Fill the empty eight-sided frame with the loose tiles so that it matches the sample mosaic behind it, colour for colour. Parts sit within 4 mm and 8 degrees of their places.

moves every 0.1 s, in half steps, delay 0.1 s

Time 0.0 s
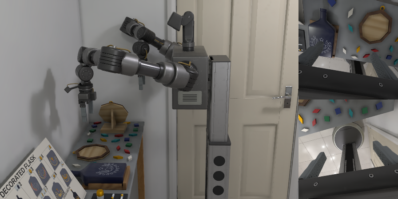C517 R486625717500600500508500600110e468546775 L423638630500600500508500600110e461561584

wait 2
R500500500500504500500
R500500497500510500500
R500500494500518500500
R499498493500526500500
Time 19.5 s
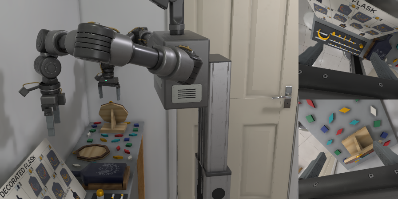C517 R438646735500600500413500550110e489560761 L417609520500600500488500599110e464531482

R520498595500536500500
R519496594501534499500
R516498582503530500500
R513500565503526500500
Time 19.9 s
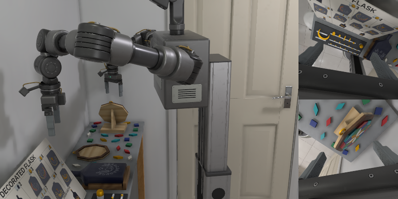C517 R442646754500600500428500570110e499563764 L417608520500600500488500599110e464531482

R509500544501518501500
R505498528501510501500
R503498514
R500498503501502499500
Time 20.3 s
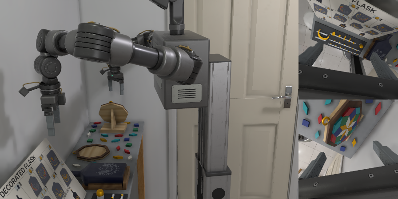C517 R443646761499600500435500576110e502564764 L417608520500600500488500599110e463531482

hold
R499500499500500500500
R500500500500500500460
R502500493500502500460
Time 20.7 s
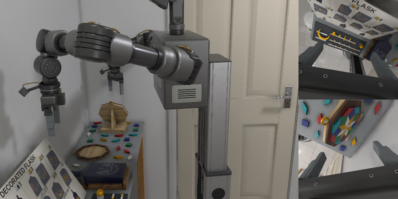C517 R443646761500600500435500576110e501564764 L417609520500600500488500599110e463531482

R502500482500506500460
R500500463500510500460
R501498443500516500460
R501500424500522500462
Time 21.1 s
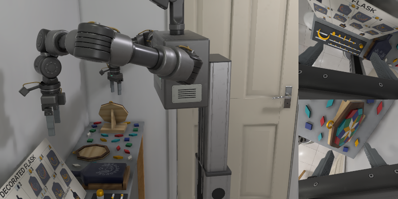C517 R443646754500600501441499581062e500564764 L417608520500600500488500599110e463531482

R501502409500526500500
R501502401500528500500
R503504397497530500500
R503512397497532500500
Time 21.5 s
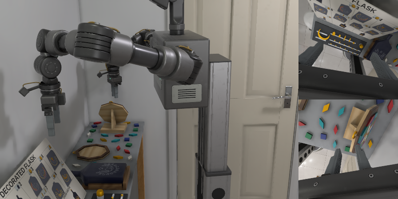C517 R444646734500600501459499591032e493562762 L417608520500600500488500599110e463531482

R501526398497532500500
R501546409499528499500
R500564419500526500500
R501582438500522500500
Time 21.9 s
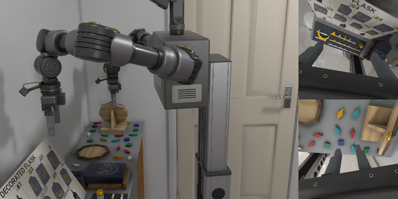C517 R444655715500600501479499598032e478562757 L417608520500600500488500599110e463531482

R501592455499518501500
R502600473497514500500
R503598486499510501500
R503598492499508501500
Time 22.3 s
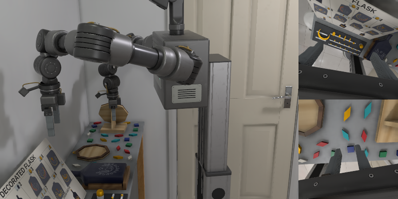C517 R444675707500600501490499599032e468571751 L417609520500600500488500599110e463531482

R503594492499508501500
R502582493499506501500e475542477
R499564496501504501500
R499544499
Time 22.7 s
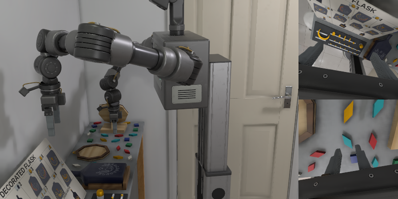C517 R445693706500600501495499600032e462580747 L417609520500600500488500599110e464532482

R501528499499502501500
R501514499
hold
hold
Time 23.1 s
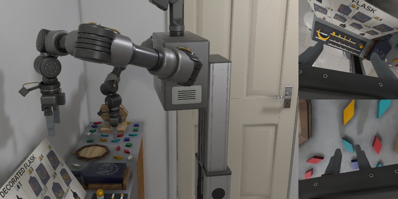C517 R445697705500600500496500600032e462582746 L417608520500600500488500599110e464532482

hold
R499502501
R499506501
R500512500
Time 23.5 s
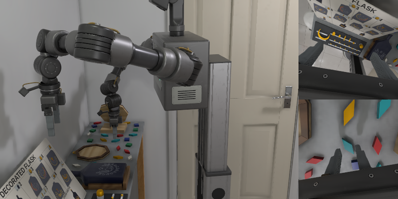C517 R444697706500600500495500600032e462583746 L417609520500600500488500599110e464532482

R501516499
R501518499
R501518501
R501514501
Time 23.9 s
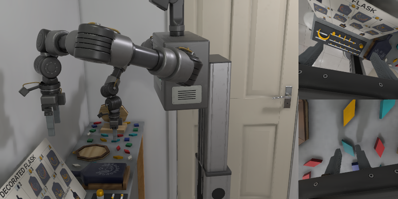C517 R445701706500600500496500600032e461585745 L417608520500600500488500599110e464532482

R500508500
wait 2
R500500500
hold
R500500500501500499483
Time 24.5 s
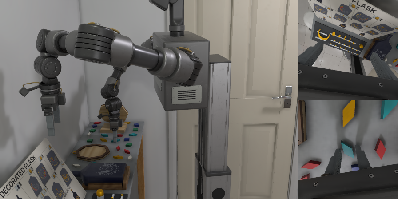C517 R445702706500600500495500600032e461586744 L417608520500600500488500599110e464532482

hold
R500500500500500500500
hold
hold
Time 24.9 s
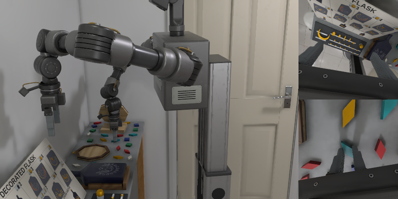C517 R445702706500600500495500600020e460586744 L417608520500600500488500599110e464532482

hold
R500500500500500500495
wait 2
R500494500
R500484500
R500468500
R499456496500498500500
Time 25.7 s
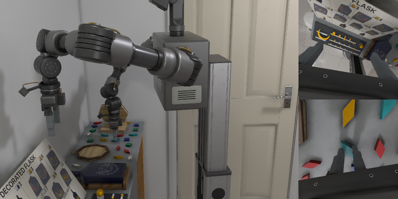C517 R445700706500600500495500600020e461584745 L417609520500600500488500599110e464532482

R496454484500488500500
R492460472500478500500e482478490
R491478462500470500500
R488492456500466500500
